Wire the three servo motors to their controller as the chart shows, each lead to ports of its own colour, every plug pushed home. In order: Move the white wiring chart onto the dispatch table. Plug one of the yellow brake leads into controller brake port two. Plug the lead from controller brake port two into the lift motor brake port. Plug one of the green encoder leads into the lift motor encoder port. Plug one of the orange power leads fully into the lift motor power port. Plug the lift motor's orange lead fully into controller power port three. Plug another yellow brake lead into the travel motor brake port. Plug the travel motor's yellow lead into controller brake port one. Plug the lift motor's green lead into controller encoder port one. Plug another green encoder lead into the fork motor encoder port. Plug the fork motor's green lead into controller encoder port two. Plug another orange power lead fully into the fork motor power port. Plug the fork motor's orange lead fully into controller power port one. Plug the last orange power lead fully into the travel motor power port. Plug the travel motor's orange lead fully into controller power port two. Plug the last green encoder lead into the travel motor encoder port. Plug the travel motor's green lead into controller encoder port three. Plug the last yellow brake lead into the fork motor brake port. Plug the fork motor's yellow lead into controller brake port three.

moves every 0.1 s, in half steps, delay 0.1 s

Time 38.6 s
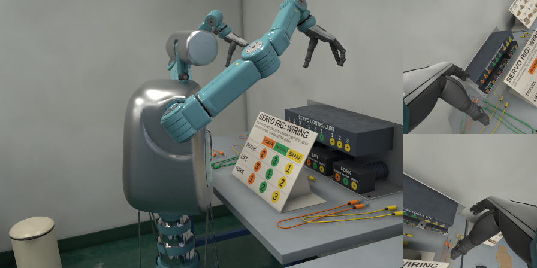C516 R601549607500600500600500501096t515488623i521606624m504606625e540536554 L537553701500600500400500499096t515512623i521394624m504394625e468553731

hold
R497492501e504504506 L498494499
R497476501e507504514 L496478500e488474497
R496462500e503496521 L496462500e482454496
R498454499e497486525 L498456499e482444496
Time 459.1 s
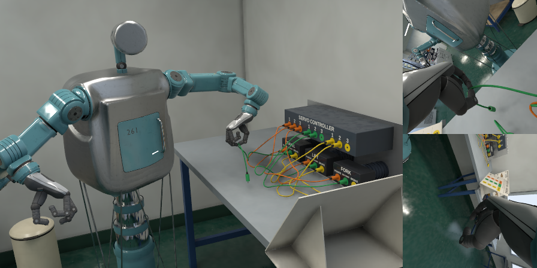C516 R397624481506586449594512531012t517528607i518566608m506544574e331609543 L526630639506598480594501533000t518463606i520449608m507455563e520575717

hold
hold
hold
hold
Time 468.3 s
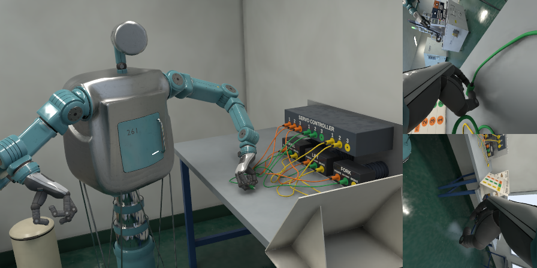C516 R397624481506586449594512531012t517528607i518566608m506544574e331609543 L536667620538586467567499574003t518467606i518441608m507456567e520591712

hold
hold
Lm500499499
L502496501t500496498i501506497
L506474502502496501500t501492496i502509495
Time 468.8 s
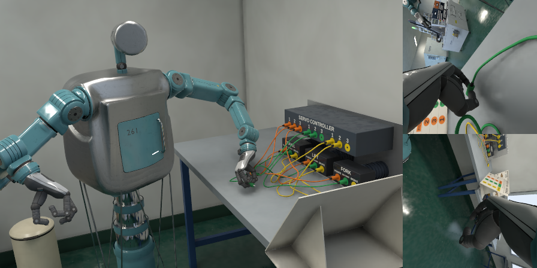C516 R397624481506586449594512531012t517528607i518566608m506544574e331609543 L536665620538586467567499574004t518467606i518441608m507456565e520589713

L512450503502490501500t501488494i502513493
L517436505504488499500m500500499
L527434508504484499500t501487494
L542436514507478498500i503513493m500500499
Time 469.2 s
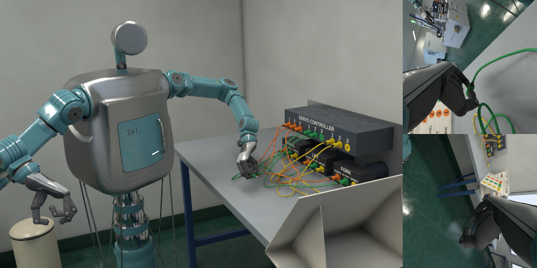C516 R397624481506586449594512531012t517528607i518566608m506544574e331609543 L539655621540587471562497579004t518467606i518441608m507455564e520584715

L554440522511472499500
L564444525511468499500
L569448528511468499500
L571452529511468497500
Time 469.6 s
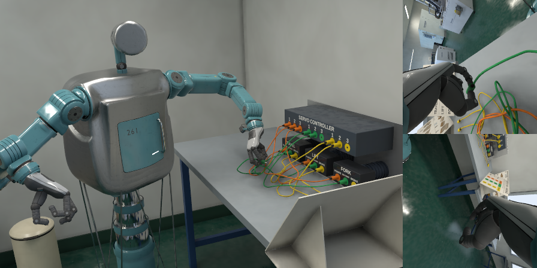C516 R397624481506586449594512531012t517528607i518566608m506544574e331609543 L551642626545588486544491589002t517465606i524442608m507455563e520578718

L571456527511468497500
L572466525511468497500
L569474522511466497500
L567482521511464497500
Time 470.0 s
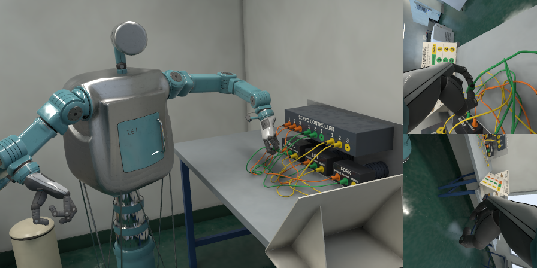C516 R397624481506586449594512531012t517528607i518566608m506544574e331609543 L566634633548588504522483596001t517465606i525442608m507455563e520576717

L567486521513464498500t504489494i497513492m500500499
L569492522513464498500e520512468
L569494520513464498500
L569494520511466497500i503512493
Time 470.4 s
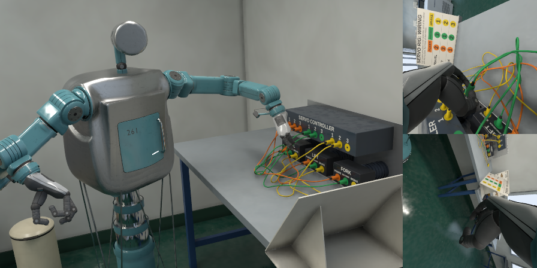C516 R397624481506586449594512531012t517528607i518566608m506544574e331609543 L581631638545586525496475597003t519466606i518442608m507455563e524579712

L569494520511466497500
L565494519511470497500
L558496515509474496500i499513492
L546498513
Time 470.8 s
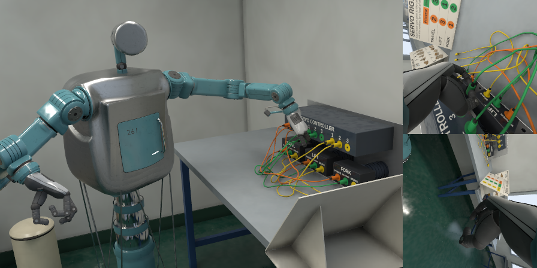C516 R397624481506586449594512531012t517528607i518566608m506544574e331609543 L595630643538583541473467591002t519466606i523442608m507455563e528582703

L538500513502496499500
L534500512
L530500511
L519500506
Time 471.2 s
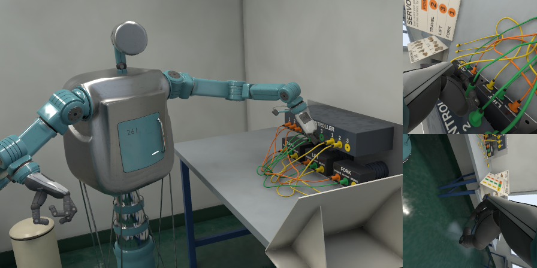C516 R397624481506586449594512531012t517528607i518566608m506544574e331609543 L603630646537582544470466589003t520466606i518442608m507455563e530583697

L508500502501500498500
hold
hold
L507498504497508512500
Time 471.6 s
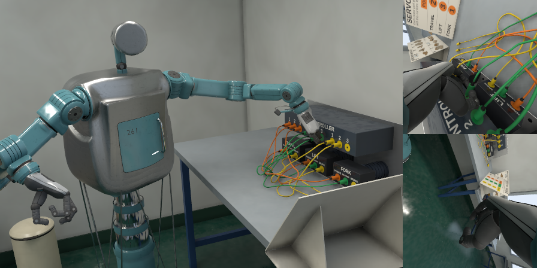C516 R397624481506586449594512531012t517528607i518566608m506544574e331609543 L604630646537582544469466589003t520466606i518442608m507455563e531583696

L517498507494516519500
L523498507494514515500
L521500506
L513500504499502502500
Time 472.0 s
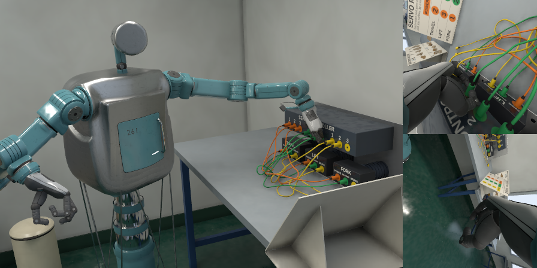C516 R397624481506586449594512531012t517528607i518566608m506544574e331609543 L608630647533586538480467592003t520466606i518442608m507455563e532583692

Lt499488494
hold
hold
L509498505500504500500t499485492i503515491
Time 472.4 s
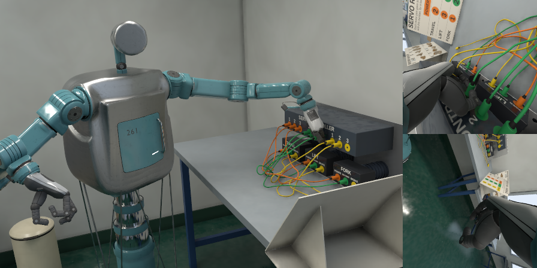C516 R397624481506586449594512531012t517528607i518566608m506544574e331609543 L608630647532587538481467592003t520466606i518442608m507455563e532583691

L514498508499508502500t499484492i503516490
L518498509499510504500
L520498510499508504500
L518500509
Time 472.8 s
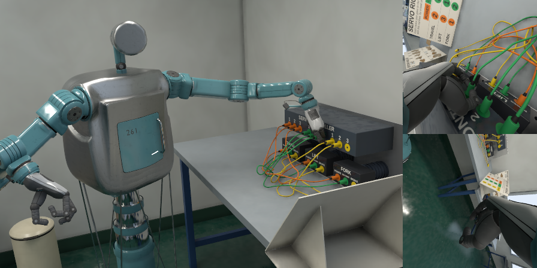C516 R397624481506586449594512531012t517528607i518566608m506544574e331609543 L609630648532588536488467593002t521466606i520442608m507455563e533582689

hold
L510500507501500498500
hold
R506498500 L509498507500500500500t498488494i501512493
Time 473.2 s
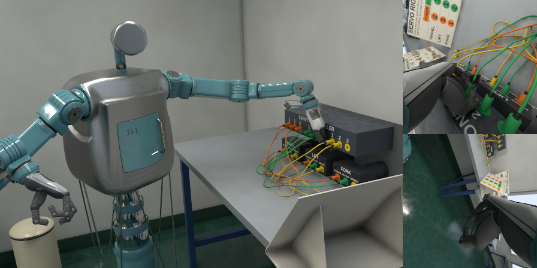C516 R397624481506586449594512531012t517528607i518566608m506544574e331609543 L610630648533588535489467594002t522466606i520442608m507455563e533582687

R530494496501506498500 L505500504t499496498i500505498
R559490492501514496500 L501500502t500501500i501500500
R582484488501514496500 L499500502t500501500i501499500
R596480486501512498500 Lt500502500i501499500
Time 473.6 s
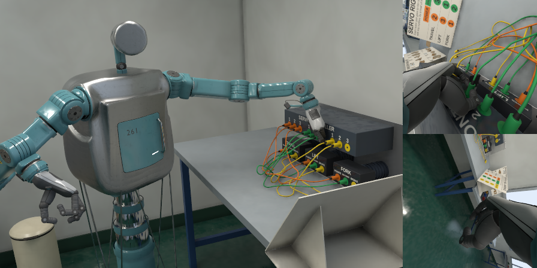C516 R405623480504586449596510525012t517528607i518566608m506544574e333608539 L610630648533588535489467594004t522467606i519440608m507455563e533582688

R600480485501510498500 Lt500503501i500498500
R594482485499510496500e543458437 L498498499t499506501i499494500m500500502
R577484487499508496500e542474454 L484484491t498505500i499494499m500501506
R555488491 L468470480t497502499i499496499
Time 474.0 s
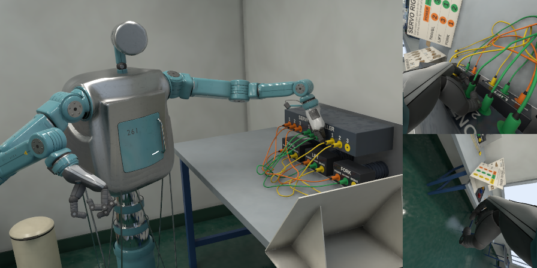C516 R425619477501586449598509518012t517528607i518566608m506544574e340599525 L610629648533588535489467594011t521472607i519436608m507456564e533582688

R528494496 L453470476t497500500i499499500m500500506
R511498499 L443480475498500499500t498499500m500500506
L430486476494500500500
L420486475489502503500
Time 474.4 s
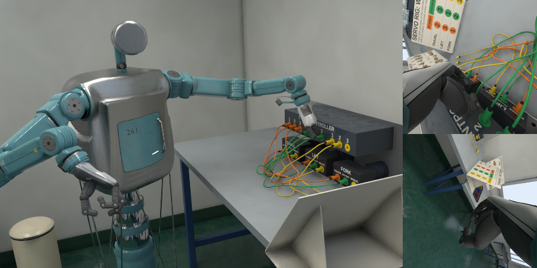C516 R430618476501586449598509517012t517528607i518566608m506544574e346597521 L599624643534588534489468594013t518472606i518433608m507456572e531581694

L409492476486502506500m500500501
L402496478481504507500
L399502481479504507500
L399506488479504507500
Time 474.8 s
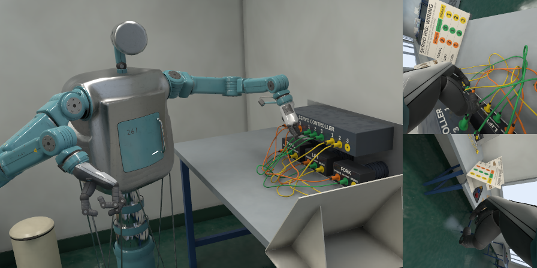C516 R430618476502586449598508517012t517528607i518566608m506544574e346597521 L580623637532592524491478597012t518472606i518434608m507456574e527579706

L403510491479504508500
L411510491477506508500
L433508495477506508500
L455506497479504508500
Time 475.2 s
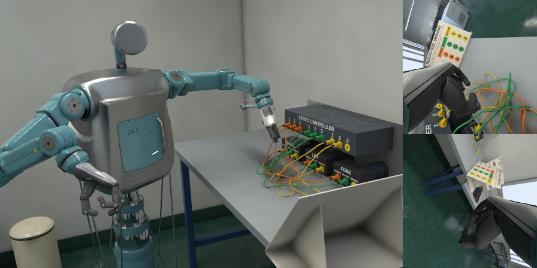C516 R430618476502586449598508517012t517528607i518566608m506544574e346597521 L560624635528596508496493600012t518472606i518434608m507456574e520572719

L477504500
L492502500495502503500
hold
hold
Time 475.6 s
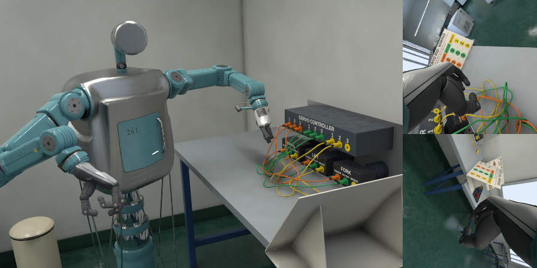C516 R430618476502586449598508517012t517528607i518566608m506544574e346597521 L556625634525597501497500600012t518472606i518434608m507456574e516568723

hold
B502499505
B505498513
B509497522
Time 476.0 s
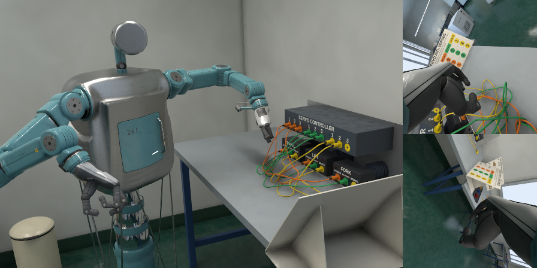C516 R432617476502586449598508518012t517528607i518566608m506544574e346597521 L556625635525597501496500600012t518472606i518434608m507456574e516568723

B513496531
B517495540
B521494549
B524493556
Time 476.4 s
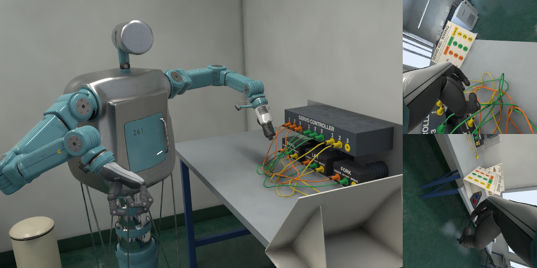C516 R452617473507586450596508528012t517528607i518566608m506544574e360597511 L559625645525597503486500599012t518472606i518434608m507456574e511568727

B526493562
B528492567
B530492572
B532491576
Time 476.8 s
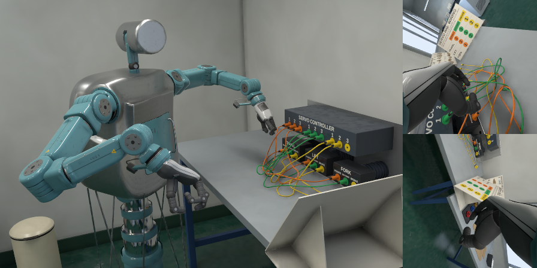C516 R489617475517586452588508546012t517528607i518566608m506544574e391597494 L561625664524597508467500594012t518472606i518434608m507456574e499568735

B533491579
B534491580
B534491581
B534491580
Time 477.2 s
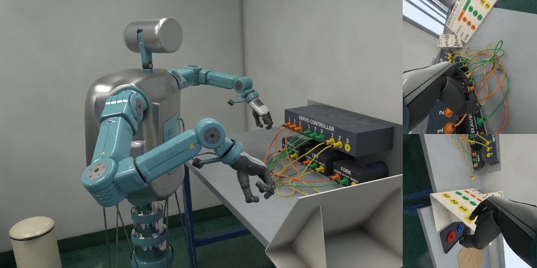C516 R535618486528586458575508566012t517528607i518566608m506544574e434597482 L559625687521597514446500584012t518472606i518434608m507456574e481568741

B533491579
B532491576
B530492572
B528492567
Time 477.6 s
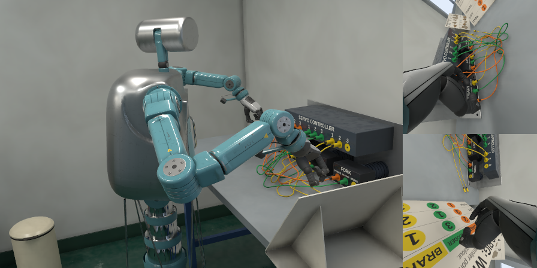C516 R576618508537586465557509582012t517528607i518566608m506544574e479597480 L552625709518597518427500569012t518472606i518434608m507456574e463568743

B526493562
B523493555
B520494548
B517495540
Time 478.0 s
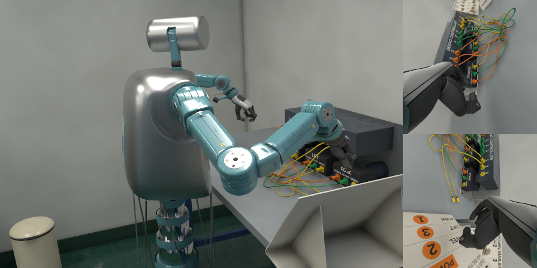C516 R602618531543586472541509591012t517528607i518566608m506544574e514597486 L543625724514597521416500554012t518472606i518434608m507456574e449568742

B513496531
B509497522
B505498513
hold
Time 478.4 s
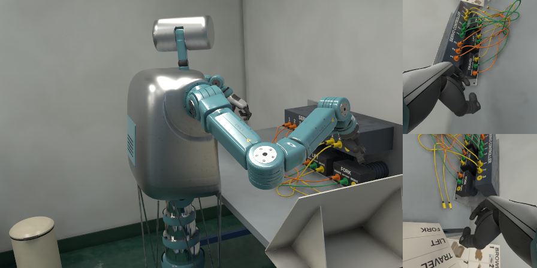C516 R614618543545586476533508594012t517528607i518566608m506544574e532597492 L538625731512597522412500547012t518472606i518434608m507456574e441568740

hold
hold
E492500
E472500
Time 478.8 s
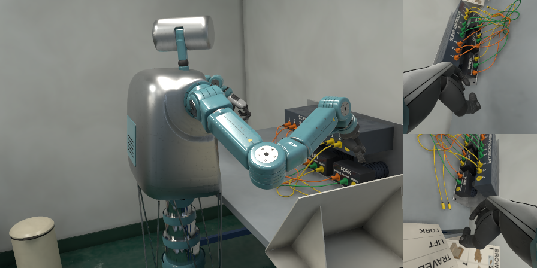C516 R614617544545586477533508594012t517528607i518566608m506544574e533597492 L537625731512597522412500547012t518472606i518434608m507456574e441568740

E445500
E415500
E387500
E364500
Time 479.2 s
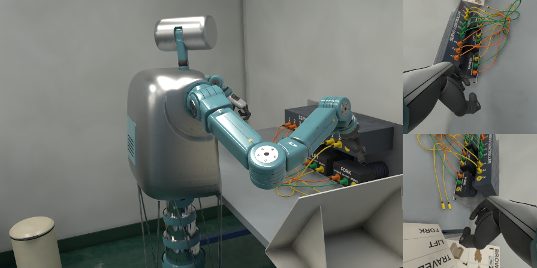C516 R614618544545586477533508594012t517528607i518566608m506544574e533597492 L537625731512597522412500547012t518472606i518434608m507456574e441568739

E347500
E338500
E336500
E341500
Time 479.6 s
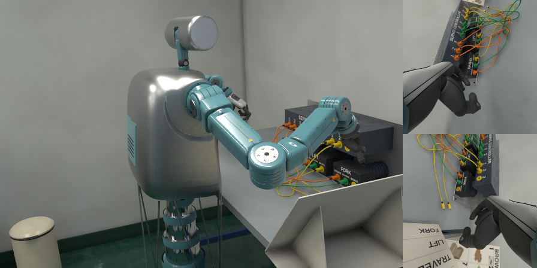C516 R614618544545586477533508594012t517528607i518566608m506544574e533597492 L537625731512597522412500547012t518472606i518434608m507456574e441568739

E354500
E374500
E400500
E430500
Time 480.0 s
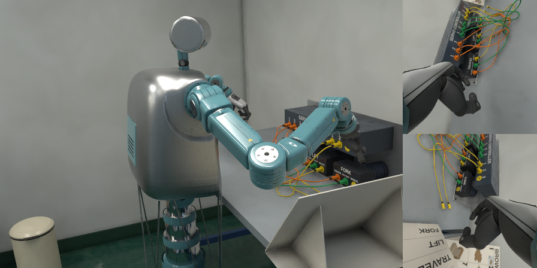C516 R614618544545586477533508594012t517528607i518566608m506544574e533597492 L537625731512597522412500547012t518472606i518434608m507456574e441568739

hold
hold
hold
hold
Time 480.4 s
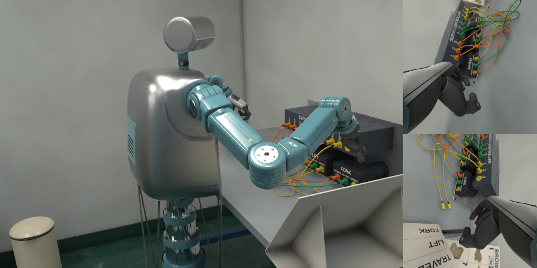C516 R614618544545586477533508594012t517528607i518566608m506544574e533597492 L537625731512597522412500547012t518472606i518434608m507456574e441568739

hold
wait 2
R514520518500504500500
R530542537502508499500
R543558554504512499500
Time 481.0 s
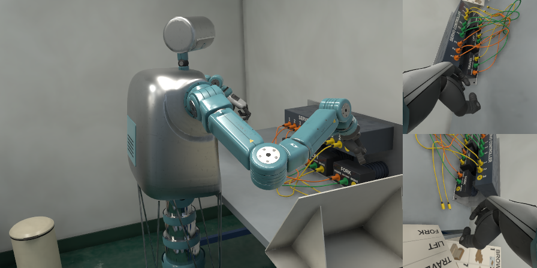C516 R616620546545586476535508593012t517528607i518566608m506544574e534598493 L537625731512597522412500547012t518472606i518434608m507456574e441568739

R547566563504514499500
R548572567504514499500
R548576567505516496500
R547580563505518496500
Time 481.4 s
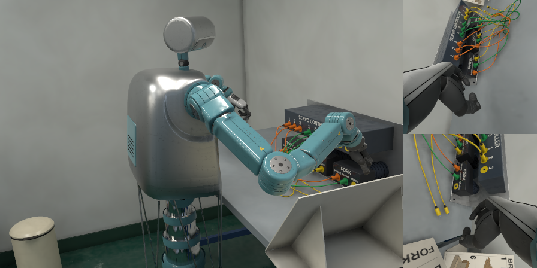C516 R626635559542587474544506590012t517528607i518566608m506544574e542608506 L537625731512597522412500547012t518472606i518434608m507456574e441568740

R542582556505518496500
R533582545505520496500
R521582530505518496500
R508572514503512497500
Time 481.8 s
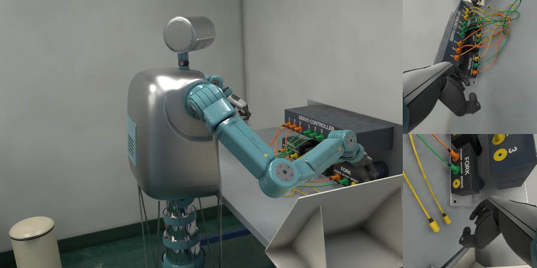C516 R634652570540587471556502583012t517528607i518566608m506544574e545618521 L537625731512597522412500547012t518472606i518434608m507456574e441568739

R501558502
R499532498
R500512500
hold
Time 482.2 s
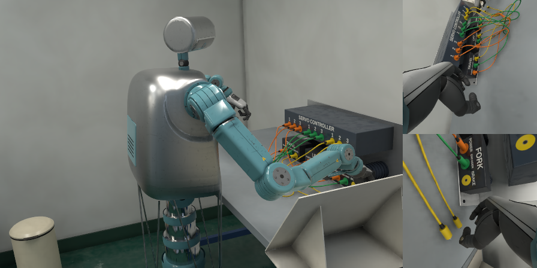C516 R634661571540587470559500581012t517528607i518566608m506544574e543622525 L537625731512597522412500547012t518472606i518434608m507456574e441568739

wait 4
R503498501
hold
R501500502
hold
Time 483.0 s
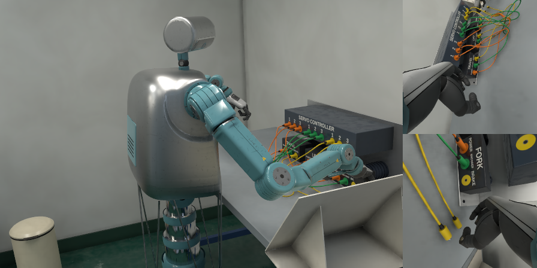C516 R635661571540587470559500581012t517528607i518566608m506544574e543622525 L537625731512597522412500547012t518472606i518434608m507456574e441568739

hold
R500516500
R499532503
R500536504
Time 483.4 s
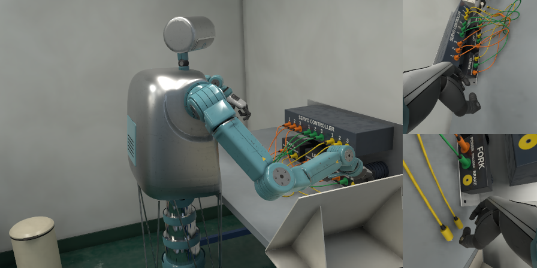C516 R634664571540587471559500581012t517528607i518566608m506544574e543622526 L537625731512597522412500547012t518472606i518434608m507456574e441568739

R504526505
R509518511
R511512517500496500500
R508510514500488500500
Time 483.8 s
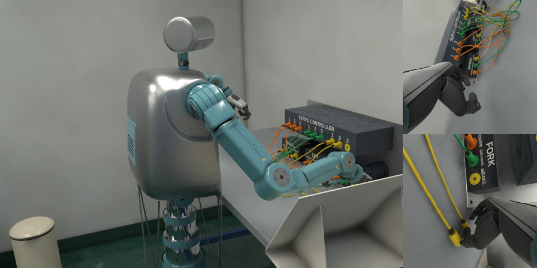C516 R636669573540587471558500581012t517528607i518566608m506544574e543624529 L537625731512597522412500547012t518472606i518434608m507456574e441568739

R503512507502480499500
R501510502502482499500
R502508499500490500500
hold
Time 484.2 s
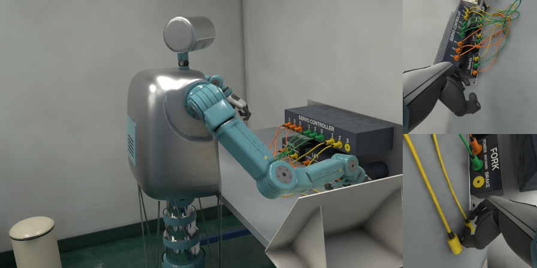C516 R637670575544587476549500587012t517528607i518566608m506544574e544622528 L537625731512597522412500547012t518472606i518434608m507456574e441568739

hold
hold
Rt500503500i500495500
hold
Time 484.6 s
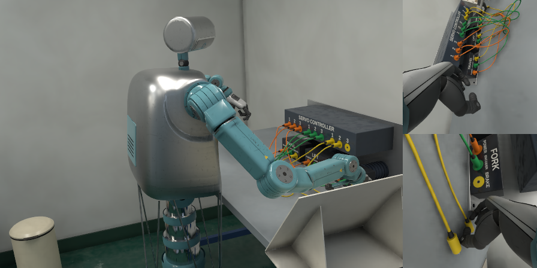C516 R637670575544587476548500588011t517528607i518565608m506544574e545622528 L537625731512597522412500547012t518472606i518434608m507456574e441568739

Ri500495500
Rt501503500i501495500
Ri501495500
Rt500499500i500499500
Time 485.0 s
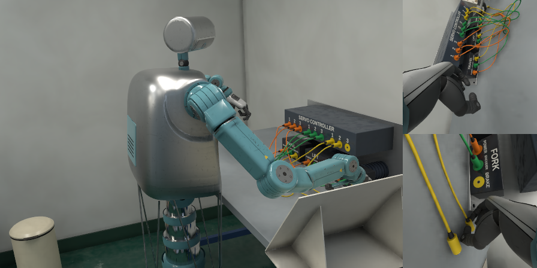C516 R637670575544587476548500588005t518532607i518559608m506544574e545622528 L537625731512597522412500547012t518472606i518434608m507456574e441568739

Rt500501498i500498498m500500499
R500502500t500503498i500497498m500500497
hold
Rm500500497
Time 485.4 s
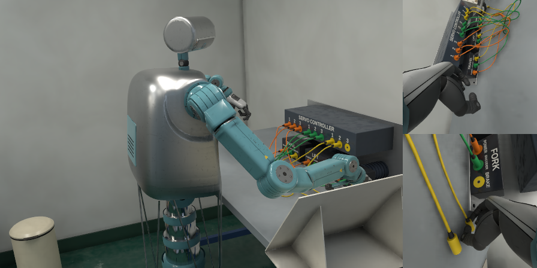C516 R637671575544587476548500588004t518532606i518559608m506544572e545622528 L537625731512597522412500547012t518472606i518434608m507456574e441568739

R500496500t500501499m500500497
R500492500m500500497
R500482500
R500474500
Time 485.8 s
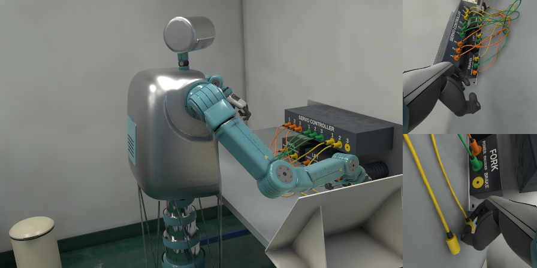C516 R637670575544587476548500588004t518532606i518559608m506544568e545622528 L537625731512597522412500547012t518472606i518434608m507456574e441568739

R500476500
R500488500
R500496500
hold
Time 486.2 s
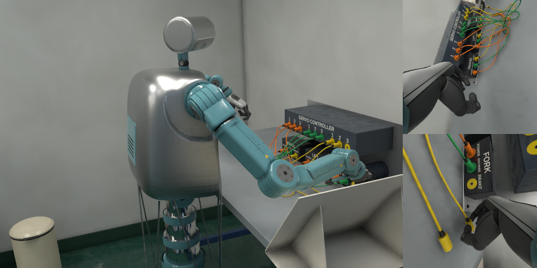C516 R637666575544587476548500588004t518532606i518559608m506544568e545621527 L537625731512597522412500547012t518472606i518434608m507456574e441568739

hold
R498472501503496501500t500502499i501495498
R496442500503490501500t500504498i501494497m500501498
R483416496506482500500t500505498m500500497
R467406492509474501500i501493497m500500497e496470448
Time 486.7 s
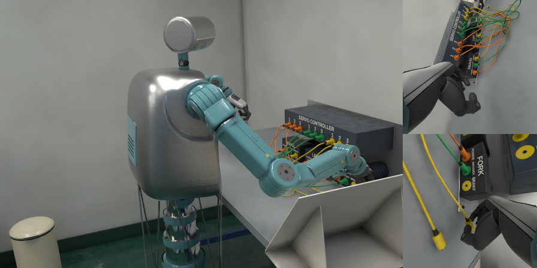C516 R636660575544587478546499589003t518533606i518559608m506544567e546619525 L537625731512597522412500547012t518472606i518434608m507456574e441568739

R451404492510472503500m500500497
R441408493510472503500t500505497i501492496m500501498
R436412496507474501500t501507497i502491495
R430416498507474501500t501508496i502490494
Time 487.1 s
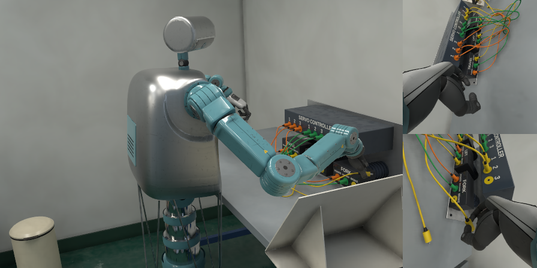C516 R627640574547588492528493596003t518533606i518558608m506544563e544612513 L537625731512597522412500547012t518472606i518434608m507456574e441568739

R424420503507474501500t500509495i502489493
R419426509510472503500t501510495i503488493
R421444517509470501500
R428468525509468501500
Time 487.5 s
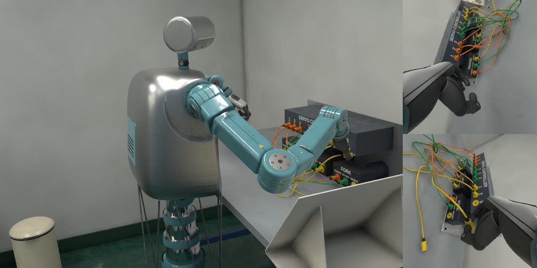C516 R611623576547588506509488599003t518533606i520558608m506545563e540605502 L537625731512597522412500547012t518472606i518434608m507456574e441568739

R451510533511468500500i497489493
R477548539511470500500
R502580538508476499500t502508496i497490493m500500499
R520596533506480500500t501504498i500493496
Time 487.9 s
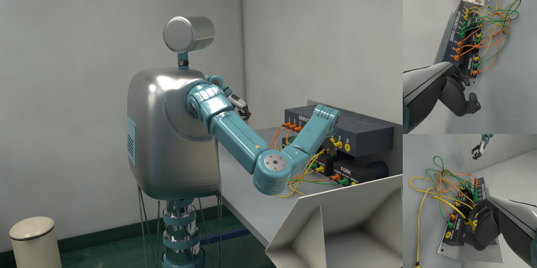C516 R601624583544587522487482597003t517534606i519558608m506545563e537606501 L537625731512597522412500547012t518472606i518434608m507456574e441568739

R531602529506484500500t500503498i501494496
R536602524504488499500t501504498i502493496
R541602520504490499500t501506497i502492495
R543596517504490499500t501507496i502491494
